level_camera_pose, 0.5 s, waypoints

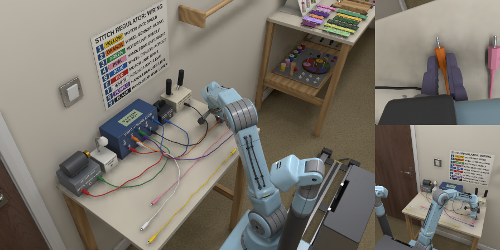R 138 1074 1219, 19 95 24, 77 0 -63, 12. Base. Camera 1939, 0 67 74, 100 1 0
R535769555519595524577500437012 B500500500

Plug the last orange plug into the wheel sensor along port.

R535765555520595524578500437000
